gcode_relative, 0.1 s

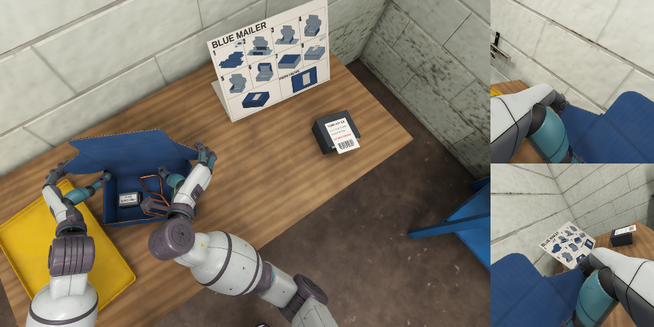R 749 -115 189, 86 12 -50, 14 -99 0, 100, tips 21 -3 153, 30 117 155, 5 118 154. L 822 146 190, 66 -55 -50, -64 -77 0, 99, tips 21 2 153, 30 -117 155, 6 -118 154. Base. Camera 406 -161 978, 30 -13 -94, -41 -91 0

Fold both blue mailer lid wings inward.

T1 G91 G1 X-3.4 Y2.1 Z-0.1 A-0.2 B0.1 C0.2 S98.0
T2 G91 G1 X-4.0 Y0.4 Z-0.3 A0.2 B-0.1 C-0.3 S96.4
